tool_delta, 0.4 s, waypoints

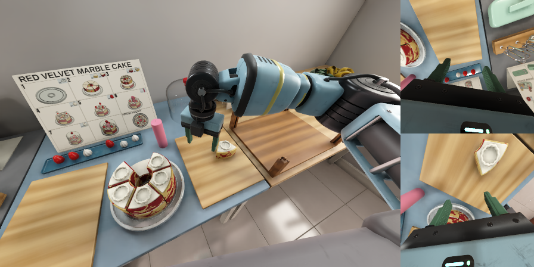R 5 341 282, -1 100 0, 92 1 -40, 75. L -496 233 137, 0 100 0, -99 0 13, 75. Base. Camera 459, 0 72 69, 100 0 0

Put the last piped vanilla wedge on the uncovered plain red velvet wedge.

R554550515499500575500 L500500500500500500500 B500500500
